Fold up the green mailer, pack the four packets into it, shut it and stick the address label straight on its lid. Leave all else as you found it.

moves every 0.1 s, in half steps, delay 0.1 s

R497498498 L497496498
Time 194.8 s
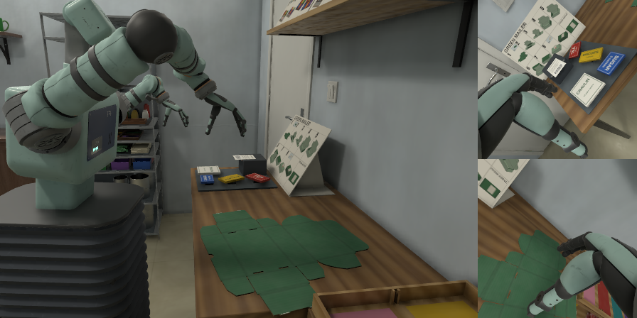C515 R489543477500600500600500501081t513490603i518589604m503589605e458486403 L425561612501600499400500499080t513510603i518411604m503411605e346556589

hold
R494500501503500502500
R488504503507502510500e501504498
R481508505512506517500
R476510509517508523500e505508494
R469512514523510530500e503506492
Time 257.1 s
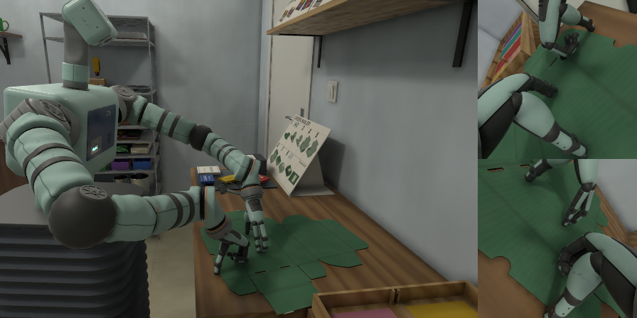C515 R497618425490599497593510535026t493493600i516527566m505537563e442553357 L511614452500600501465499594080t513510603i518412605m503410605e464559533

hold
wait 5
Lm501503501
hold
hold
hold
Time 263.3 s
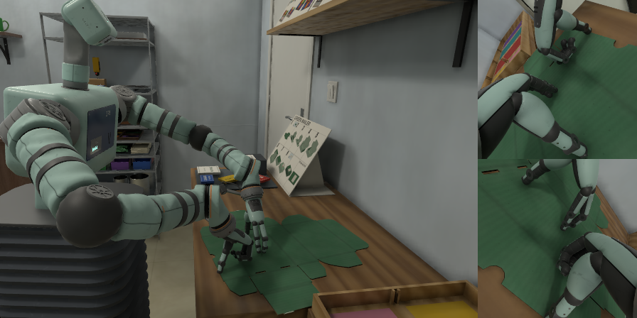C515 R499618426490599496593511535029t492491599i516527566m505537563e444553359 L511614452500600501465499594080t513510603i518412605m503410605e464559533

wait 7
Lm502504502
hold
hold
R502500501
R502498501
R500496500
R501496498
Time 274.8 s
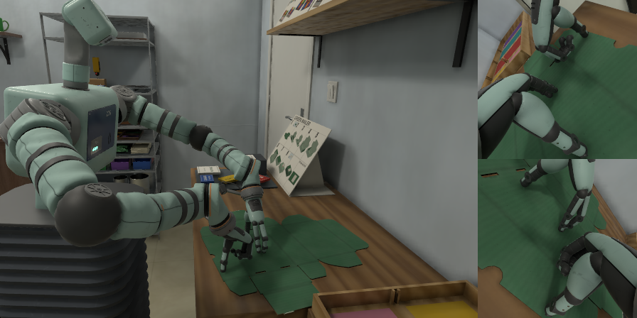C515 R499617426491600497593510535020t493499602i516527566m505537563e444552359 L511614452500600501465499594080t513510603i518412605m503410605e464559533

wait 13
Lm500504501
hold
hold
hold
hold
hold
hold
Lm501503502
hold
hold
hold
hold
hold
hold
hold
hold
hold
hold
hold
Lm500504502
hold
hold
hold
hold
hold
hold
hold
hold
hold
hold
Lm500503501
hold
hold
hold
hold
hold
hold
hold
hold
hold
Lm501503502
hold
hold
R500486500
R498472496
R486462489502500497500
R471458483504500491500
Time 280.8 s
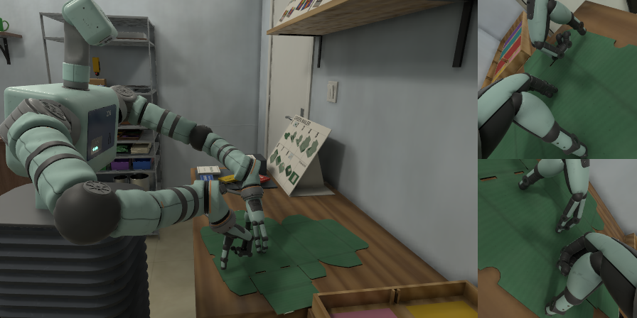C515 R499613426491600497593509535019t494500602i516527566m505537563e442549356 L511614452500600501465499594080t513510603i518412605m504410605e464559533

R466458479505500486500
R469460481504500488500
R480476490502500494500 Lm500504502
hold
hold
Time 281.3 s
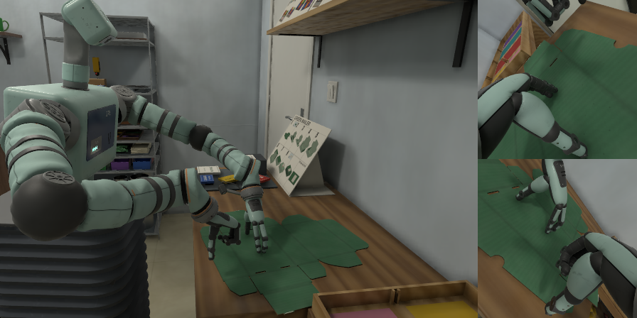C515 R492604421501600501594499535019t494500602i516527566m505537563e435545350 L511614452500600501465499594080t513510603i518412605m503410605e464559533

hold
Lm500503501
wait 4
L493510502505502504500
L488510503505504504500
L484510501505504504500
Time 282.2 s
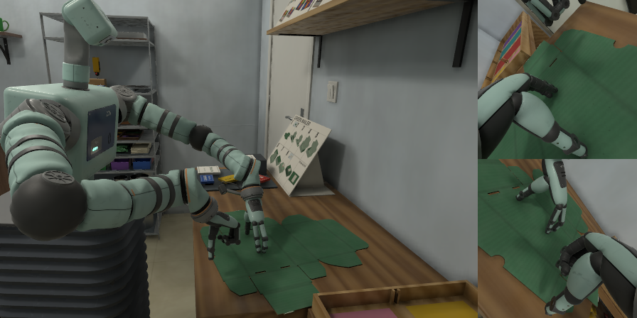C515 R492605421500600500594500535019t494500602i516527566m505537563e435545350 L510614452499600501466499594080t513510603i518412605m501409605e464559534

L484510501505506504500m503504502
L483510499506506502500m503505502
L483508499506506502500m504505502
Lm504506502
Lm505506502
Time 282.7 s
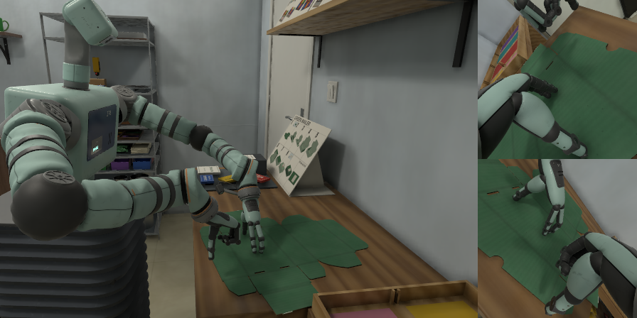C515 R492605422500600500594500535019t494500602i516527566m505537563e435545350 L508614451500600501469499595080t513511603i518412605m500409605e464559535

hold
Lm505507502
Lm506507502
Lm506507502
Lm506508502
hold
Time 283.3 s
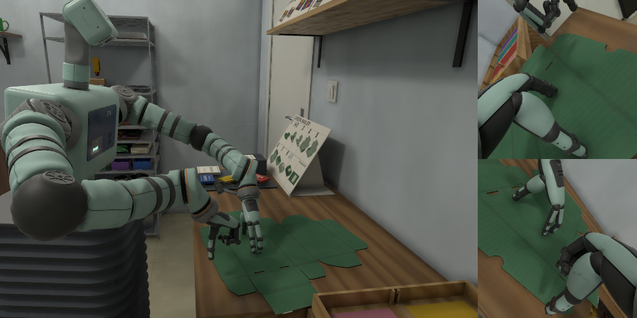C515 R492605421500600500594500535019t494500602i516527566m505537563e435545350 L508614451500600501469499595080t513511603i518412605m504410605e464559534

L493510502
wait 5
Lm504508501
hold
hold
hold
Lm502507502
hold
hold
hold
Lm502508503
hold
hold
L495510504505502504500
Lm502507502
